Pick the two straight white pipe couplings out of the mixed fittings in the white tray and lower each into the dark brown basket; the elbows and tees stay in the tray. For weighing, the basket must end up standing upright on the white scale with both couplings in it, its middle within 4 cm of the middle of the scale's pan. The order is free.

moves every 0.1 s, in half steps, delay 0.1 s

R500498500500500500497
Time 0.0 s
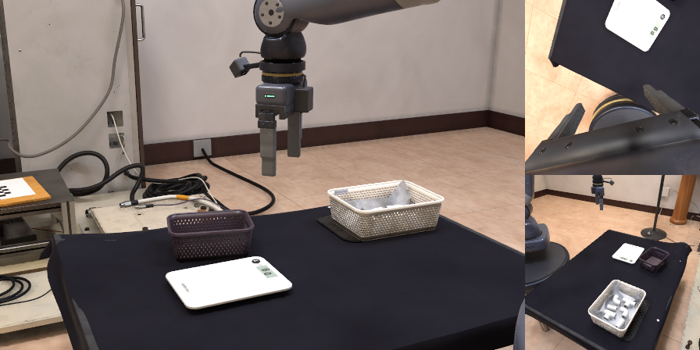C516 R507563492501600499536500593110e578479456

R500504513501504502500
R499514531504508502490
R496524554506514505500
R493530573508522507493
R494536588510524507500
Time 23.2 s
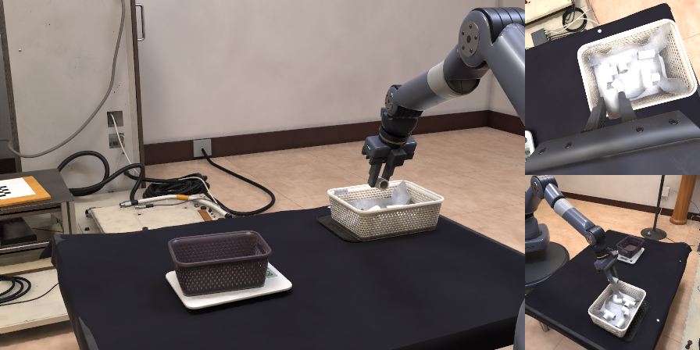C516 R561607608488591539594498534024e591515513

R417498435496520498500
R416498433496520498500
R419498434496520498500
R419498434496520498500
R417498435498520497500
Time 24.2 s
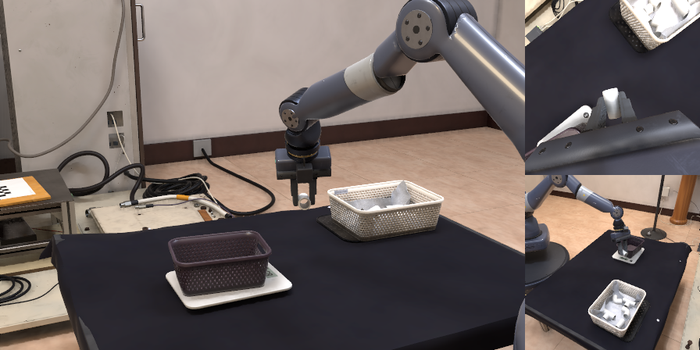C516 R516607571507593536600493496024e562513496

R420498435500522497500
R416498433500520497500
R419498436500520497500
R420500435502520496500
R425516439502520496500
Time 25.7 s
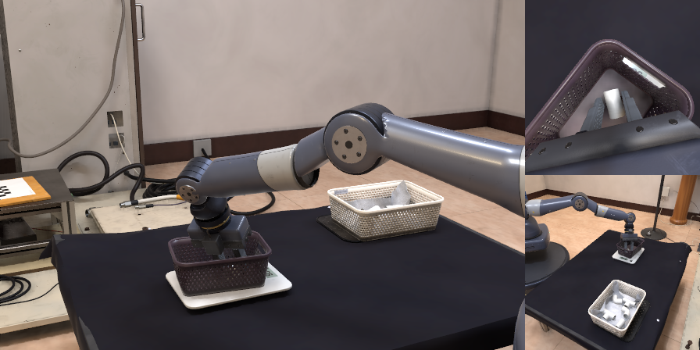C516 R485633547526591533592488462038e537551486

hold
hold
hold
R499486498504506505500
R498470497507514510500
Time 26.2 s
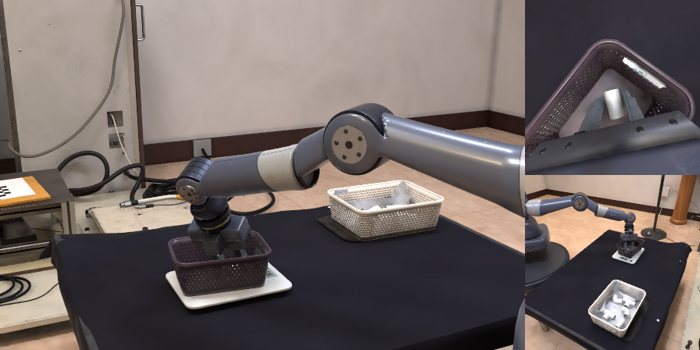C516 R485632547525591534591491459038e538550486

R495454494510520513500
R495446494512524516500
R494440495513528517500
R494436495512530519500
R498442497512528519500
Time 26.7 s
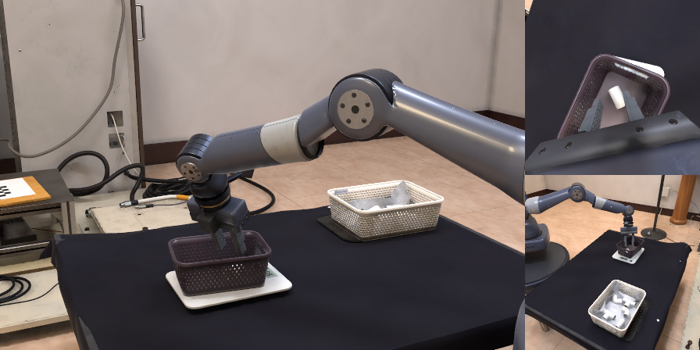C516 R483617546520590539577510438038e539535483

R505446504512528519500
R515456513510530520500
R528464524511530521500
R542478536511528521500
R557488547510528520500
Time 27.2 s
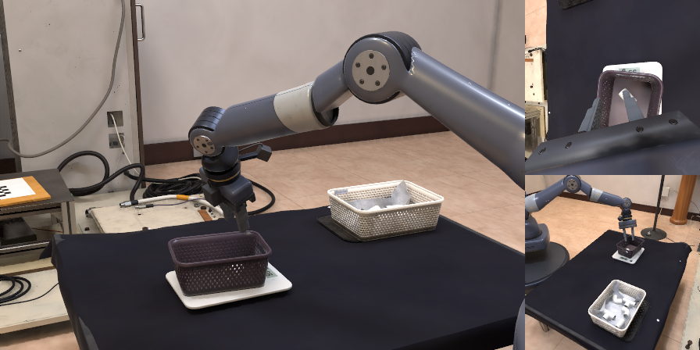C516 R489608551514589544556529423038e545522483

R564494554510528520500
R567496557510528523500
R567498557510528523500
R567498557509528521500
R567496557509528521500
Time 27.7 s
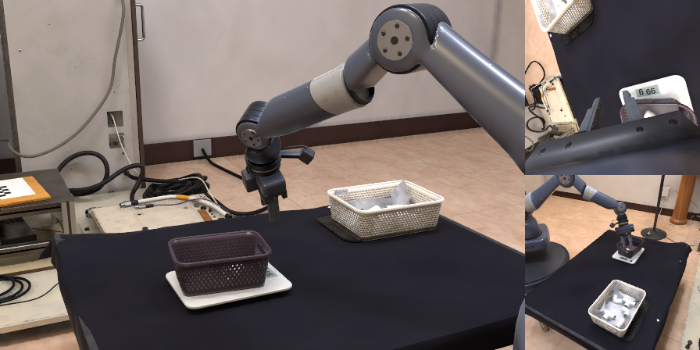C516 R506607566509587548527545415038e556514490

R567496557508528524497
R567498557508528524500
R569498558508528524500
R568498556508526524500
R567496557508526524500
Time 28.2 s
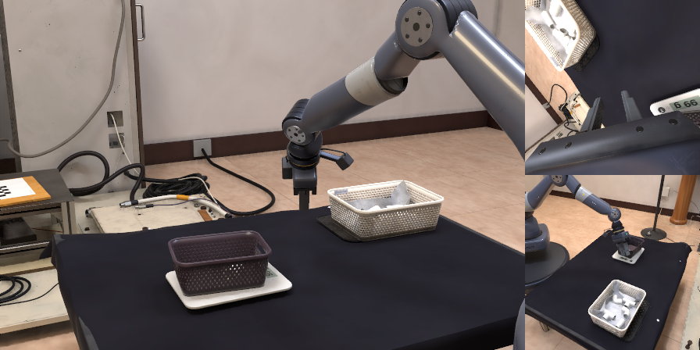C516 R525607583503584553493553416035e567510497

R567496557507528525500
R567496557505526524500
R568496556505526524500
R568498556507526525500
R567498557505526526500
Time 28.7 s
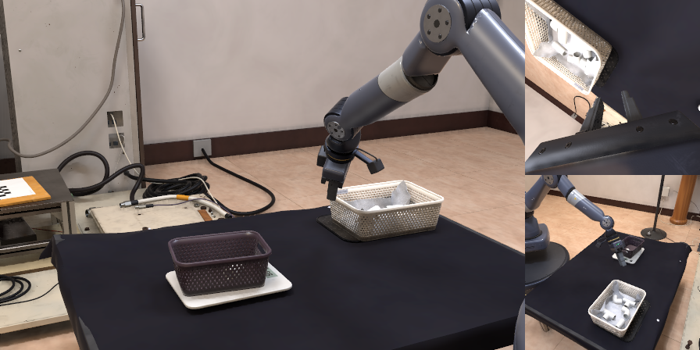C516 R543607598498581558460552425035e578510505

R567496557505526526500
R567496557505526526500
R567498557505526526497
R569498558505526526500
R568494556505524526500
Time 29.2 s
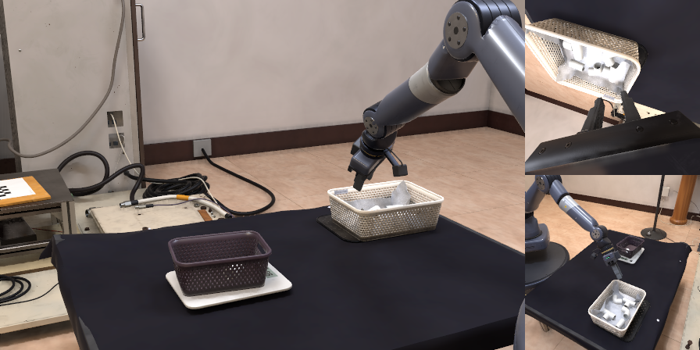C516 R561607615492578563430541441032e589514512

R568496556503524528500
R567496557503524528500
R564500554503524528500
R561506554503524528500
R553518550502522526500
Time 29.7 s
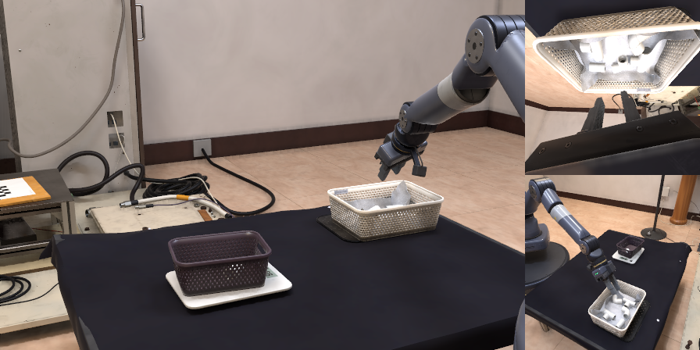C516 R579607630487573567411521460032e600522519

R542530546501520524500
R529548538503518523500
R516558531503516520500
R507552520501512514500
R501538512500506510500
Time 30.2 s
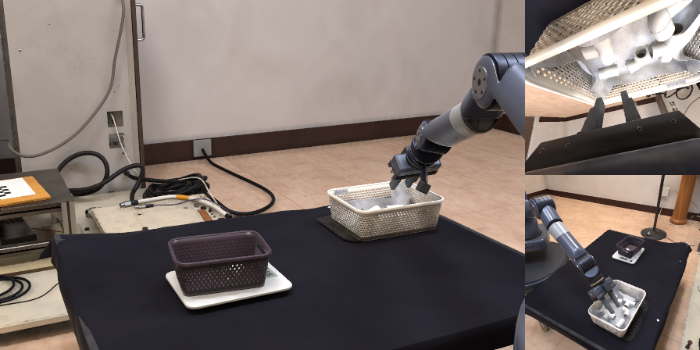C516 R586620640484570569403502475032e604538526

R499520506501502504500
hold
hold
hold
R498510501499500498500
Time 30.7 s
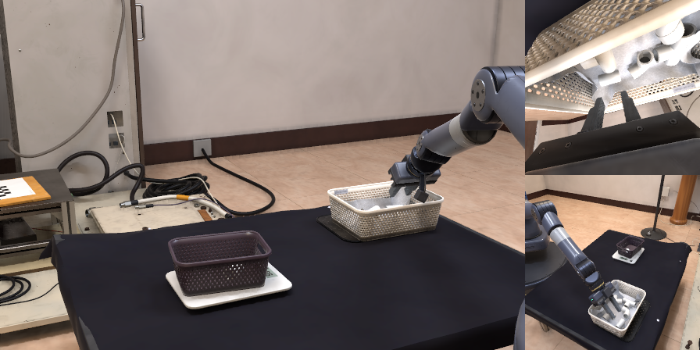C516 R585623641483570570403500476032e605541526

R496524505497500500500
R496534508494500499500
R497534510494500499500
R498530507
R498522504497500500521
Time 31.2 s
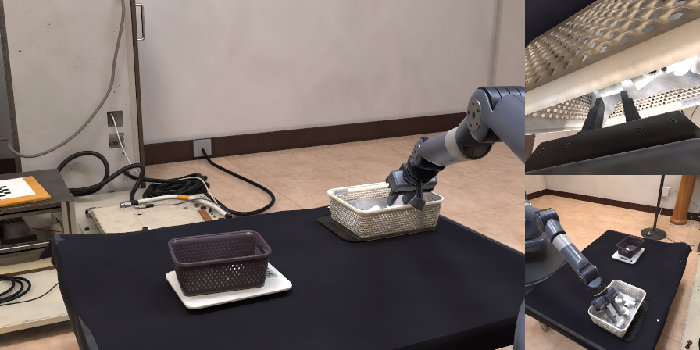C516 R585632643483573567403500476032e604553528

R500508503
hold
R500498500
R500500500
R498504504503500500500
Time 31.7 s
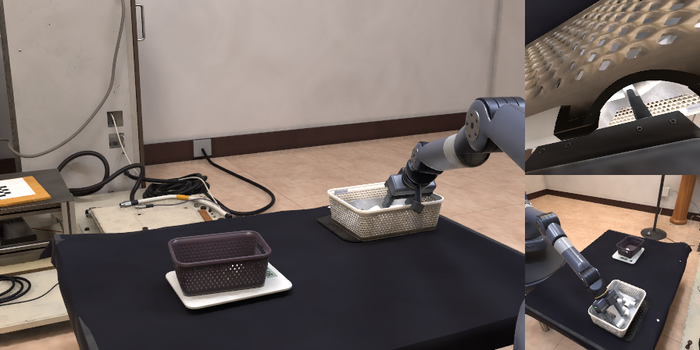C516 R585633644483573566403500476053e604555528

R497508510507500502500
R497510512510500503500
R500510510508500501500
R499504506
hold
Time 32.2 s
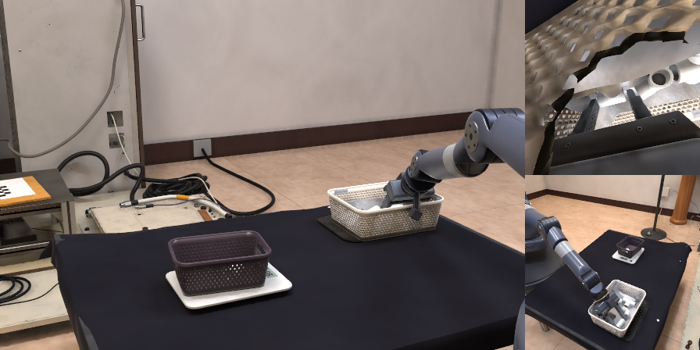C516 R584636646483569570403500476053e604561528

hold
R500496500500500500460
R500498500500500500460
R502498499500500500460
R502498499500500500490
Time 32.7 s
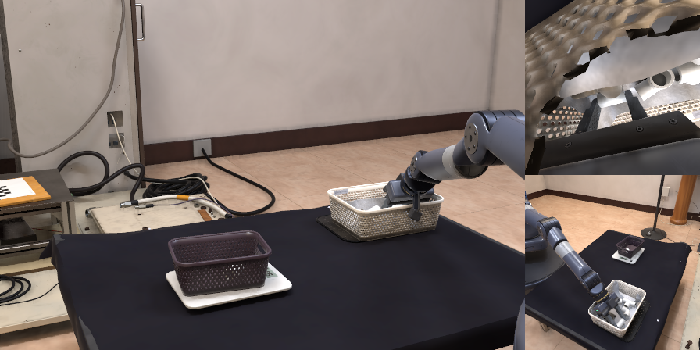C516 R584636646483569570403500476046e604561528

R500494497500500500490
R501478494500500500490
R501458489
R503444488
R503442485
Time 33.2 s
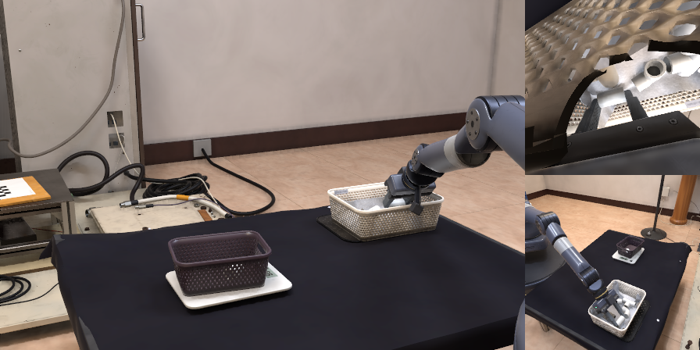C516 R584628644483569570403500476046e604551528

R505448486
R503458490
R501476494
hold
hold
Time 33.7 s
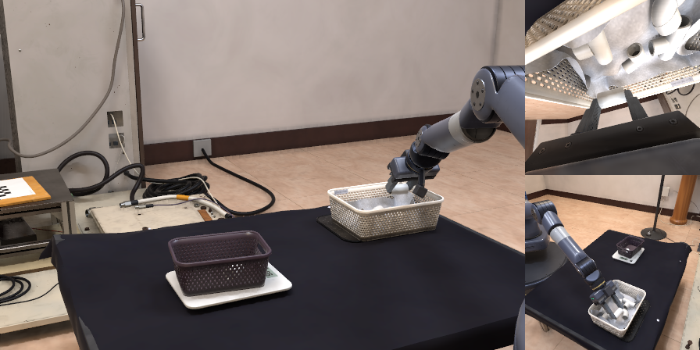C516 R585620642483569570403500476046e604541526

hold
hold
R501478492498496497500
R499454483494492492500
R487438467490486487500
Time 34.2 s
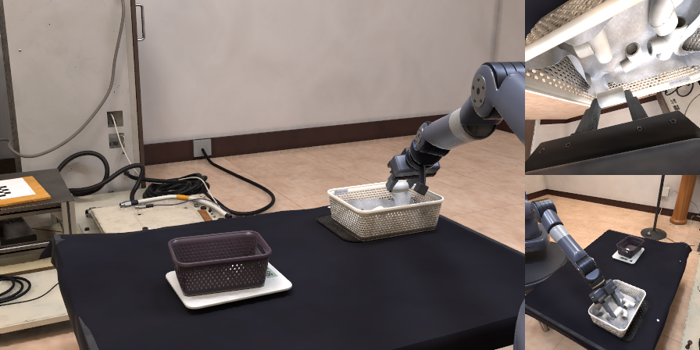C516 R585615641482571568404502473046e605536525

R468440452488480484500
R447456440488480484500
R429480434489482486500
R418494429490482487500
R418498429490484490500
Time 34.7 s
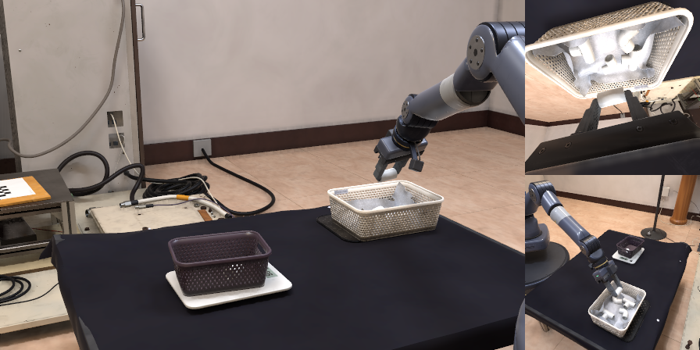C516 R570606624482580558411512456046e597520518

R418500429490484490500
R418500429490482490500
R418500429490482490500
R415500429490482490500
R418498429490482493500
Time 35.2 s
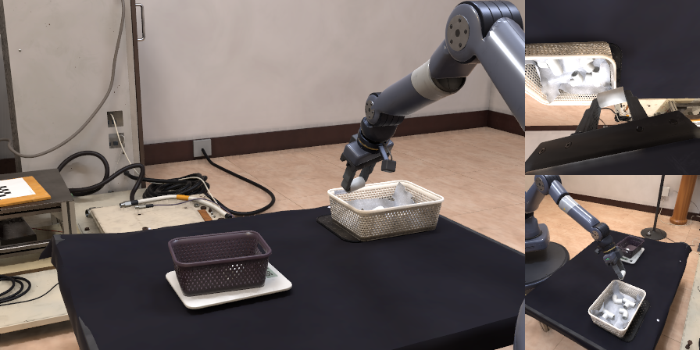C516 R545607603481587546422515439046e585513510

R419500431490482493500
R418498429491482492500
R418500429491482492500
R419500431491482494500
R419498431491482494500
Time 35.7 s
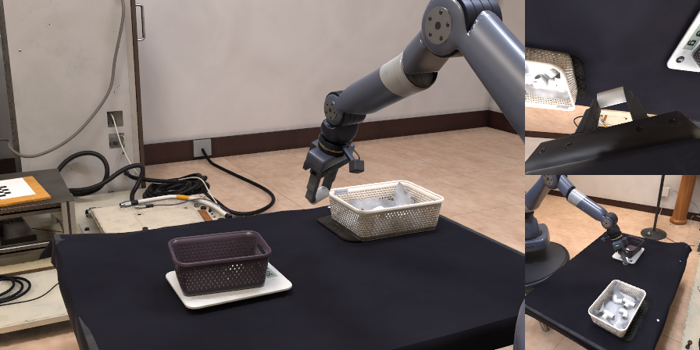C516 R523607584481592535435515426046e575510503

R418498429491482494500
R420498428491480494500
R418500429489480496500
R418500429489480496500
R418500429489480496500
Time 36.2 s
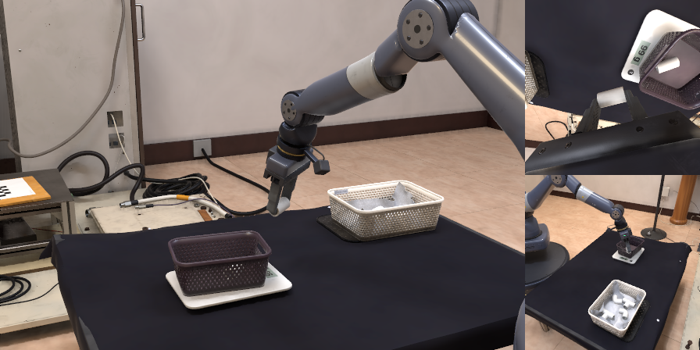C516 R502607566480595524449511415046e563512496

R419498431490480497500
R421498430490480497500
R420500428490482497500
R423512436492482499500
R427530440493482500500
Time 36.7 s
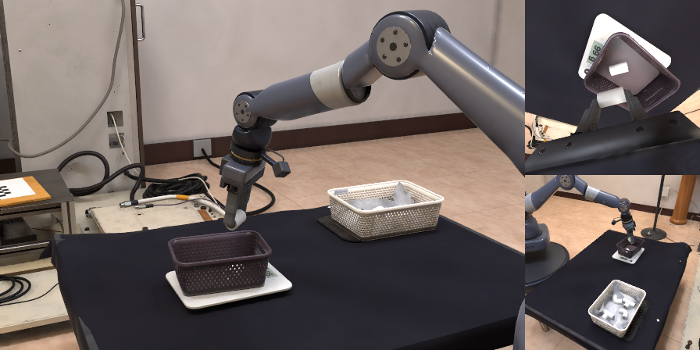C516 R478609546480597511467504406046e552519490

R444554457494488499500
R463572475497494500500
R480580487498496501500
R490574497
R496558501
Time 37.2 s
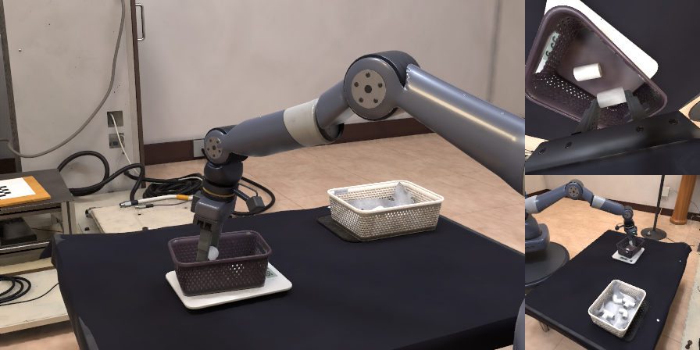C516 R471629541480598507472502404046e544535491

R497538502
R500518500
hold
hold
R500500500
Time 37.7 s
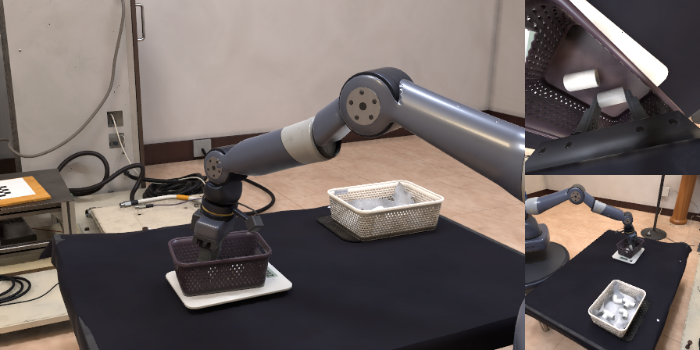C516 R470632541480598508472502404046e544538491

hold
hold
R500500500500500500515
R500500500500500500511
hold
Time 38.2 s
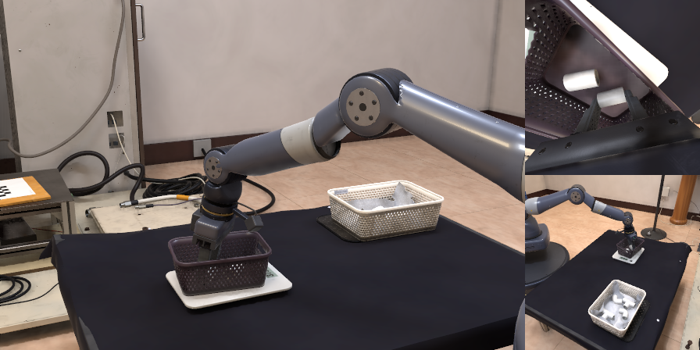C516 R470633541480598507472501404057e544539491

hold
R502494499
R502478499
R504456499
R506434498
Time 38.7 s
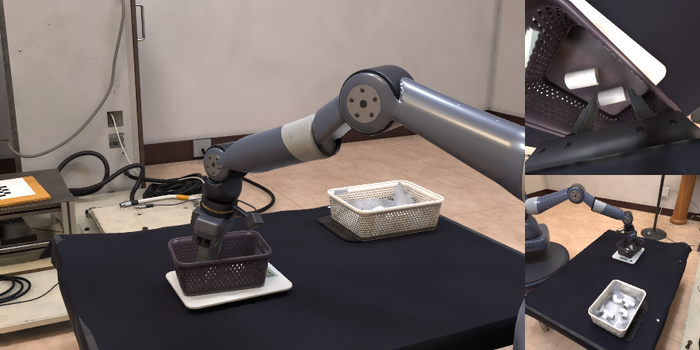C516 R471626541480598508472502404057e544535491

R508422497
R511412494
R517414489
R525420483
R531432481
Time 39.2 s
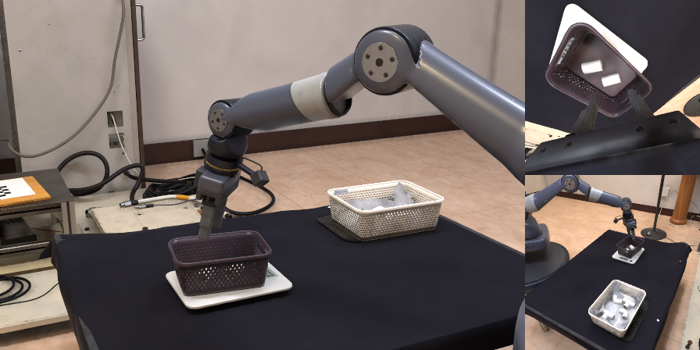C516 R476604538480598508472502404057e550518487

R527448482
R520466487
R511484491
hold
hold
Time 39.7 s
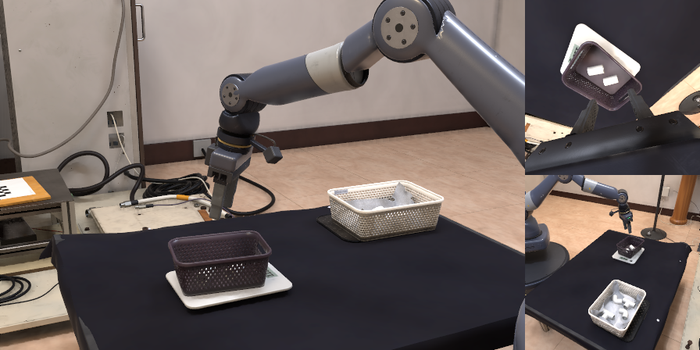C516 R479598535480598508472502404057e554510484

hold
hold
hold
hold
hold
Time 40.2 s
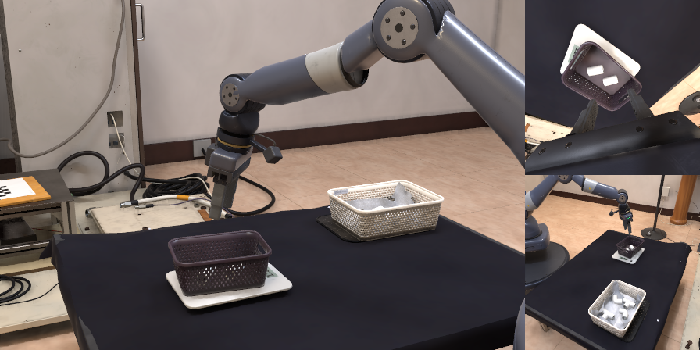C516 R479598535480598507472502404057e554510484

hold
hold
hold
hold
hold
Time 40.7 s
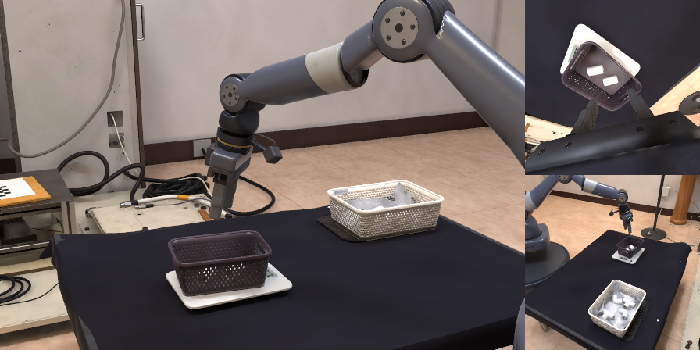C516 R479598535480598507472502404057e554510484

done
